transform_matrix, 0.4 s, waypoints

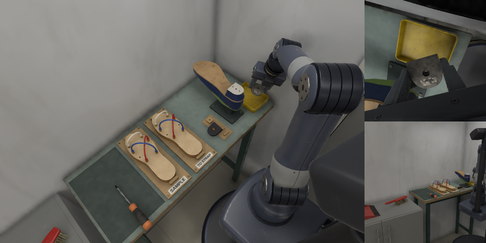R 353 -284 113, 27 0 -96, -84 -49 -24, 49. Base. Camera 56 363 884, 43 -35 -83, -70 -71 -7
matrix: 0.472 -0.838 0.273 0.353 -0.871 -0.491 -0.004 -0.284 0.137 -0.236 -0.962 0.113; gripper: 0.049
base: 0.000 0.000 0.000

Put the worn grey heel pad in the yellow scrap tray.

matrix: 0.472 -0.838 0.274 0.357 -0.871 -0.492 -0.004 -0.285 0.138 -0.236 -0.962 0.103; gripper: 0.039
